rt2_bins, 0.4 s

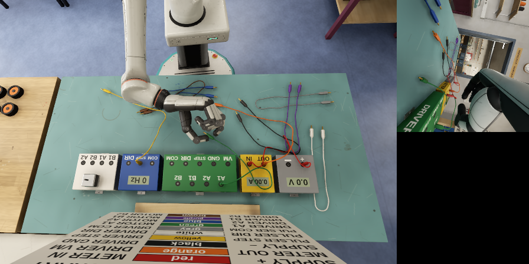R 706 55 129, 83 39 -41, -37 92 14, 4, tips 24 48 155, 25 86 157, 9 62 106, -14 57 93, -31 56 84. Base. Camera 896 23 774, -32 -2 -95, 7 100 -5

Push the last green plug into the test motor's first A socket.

0 112 124 124 125 150 164 247 128 128 128 128 128 128 128 128 128 128 128 128 128 128 128 128 128 128
